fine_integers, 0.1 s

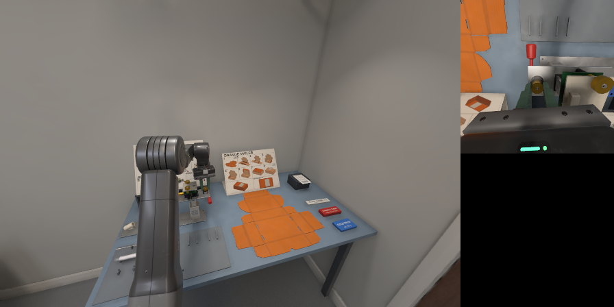R 539 -395 195, 0 0 -100, 31 95 0, 23. Camera -96 -60 707, 71 -58 -40, -63 -78 0
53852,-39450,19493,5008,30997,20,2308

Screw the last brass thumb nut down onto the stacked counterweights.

53805,-39432,19482,4995,31014,36,3808
